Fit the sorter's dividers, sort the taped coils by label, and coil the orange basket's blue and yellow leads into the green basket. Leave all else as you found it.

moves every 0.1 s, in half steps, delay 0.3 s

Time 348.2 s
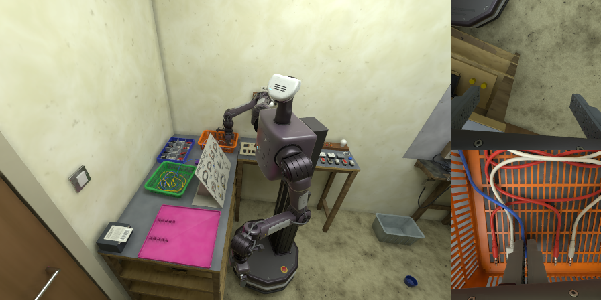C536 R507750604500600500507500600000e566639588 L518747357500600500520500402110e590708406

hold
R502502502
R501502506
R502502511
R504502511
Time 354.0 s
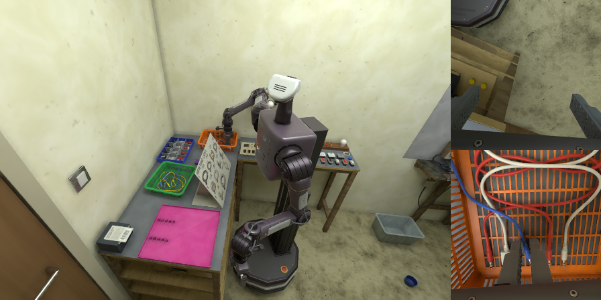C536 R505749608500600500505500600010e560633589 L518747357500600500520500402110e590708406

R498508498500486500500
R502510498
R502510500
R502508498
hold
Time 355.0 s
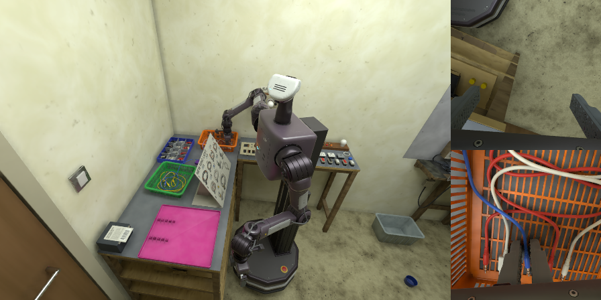C536 R504753608500600500489500599010e557634590 L518747357500600500520500402110e590708406

hold
hold
hold
hold
R503484496501502504500
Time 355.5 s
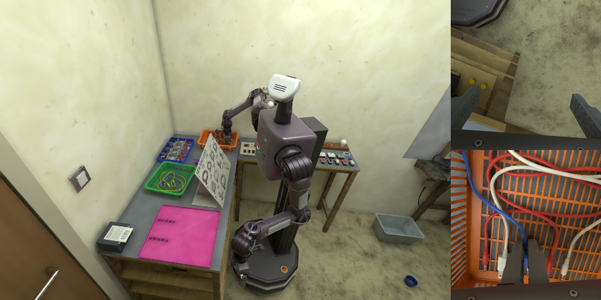C536 R504753608500600501489500599005e557634590 L518747357500600500520500402110e590708406

R503468496503504507500
R503454495506508509500
R504442493508514512500e562492488
R504430491511522515500e571490482
R502420492513528517500e572492478
R491410504516534520500e564494477
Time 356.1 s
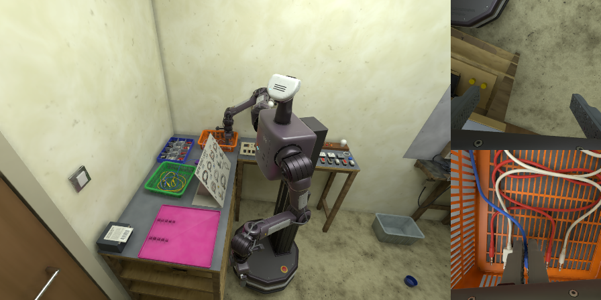C536 R504744607493600505495495600005e568632588 L518747357500600500520500402110e590708406

R474402519522540523500e545494481
R459398530521538525500e527500487
R448394536521534529500e518504492
R442394533513532535500e513512497
R437396526504532540500e507514497
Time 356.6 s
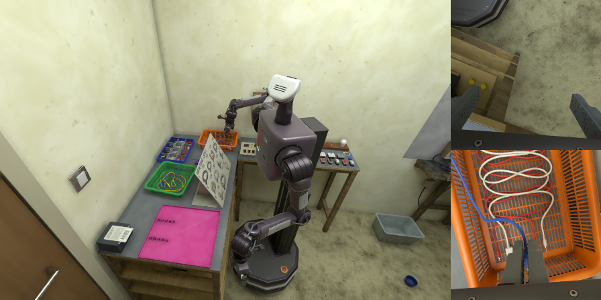C536 R498718610478594527530480593005e583630582 L518747357500600500520500402110e590708405

R438402516493532542500e500518500
R438406505485530544500e500524500 Le500496502
R441414500480528545500e502526502
R444420496476528546500e500528500
R449426489472524545500e498532500 Le500498500
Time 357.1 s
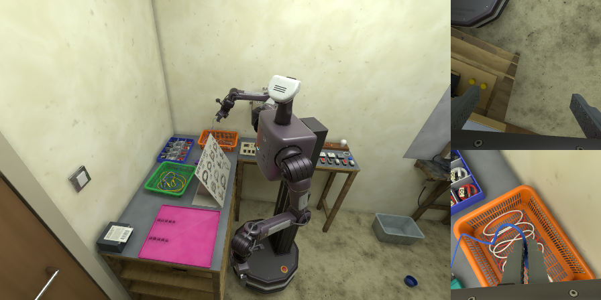C536 R481690617456582537562498578005e585635582 L518747357500600500520500402110e590708405

R454432484470522545500e498530498
R460436477468520544500e503538495
R464436468466518544500e504538493
R465440464465516542500e499538494
R465440462463514541500
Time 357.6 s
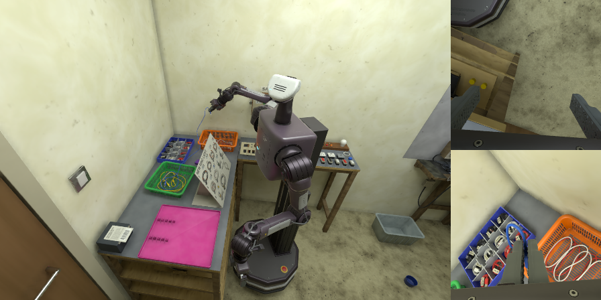C536 R466670614432566530569546555005e585643581 L518747357500600500520500402110e590708406

R466440456461510541500
R469442451459508540500
R469440442455506538500
R467438434454502533500e478538499
R463434421453500529500e466530505
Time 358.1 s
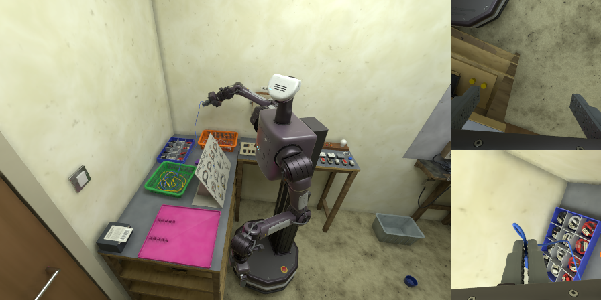C536 R456654603412544519548585522005e584654579 L518747357500600500520500402110e590708406

R461428412453496527500e461518510
R465428405457492520500e454500517
R468430399463490513500e448490522
R475432397472490506500e444478525
R481434394479488502500e435466527
